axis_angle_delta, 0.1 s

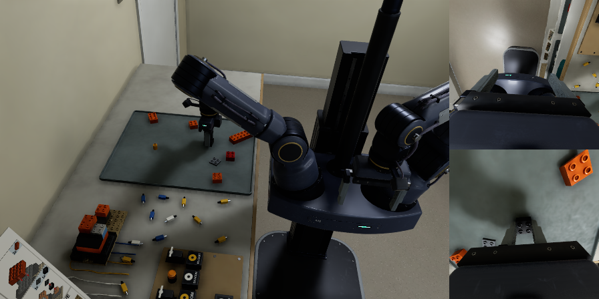R -162 -470 23, 0 0 -100, -99 12 0, 31. L 308 -21 264, 0 0 -100, 0 -100 0, 110. Base. Camera 945 -304 906, -77 -7 -64, -12 99 4

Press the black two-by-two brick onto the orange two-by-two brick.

right position: 0.0 0.0 -0.1; rotation: -0.21 0.02 0.98 0.1; gripper: 0.0
left position: 0.0 0.0 0.0; rotation: -0.76 -0.64 0.05 0.1
base: 0.0 0.0 0.0
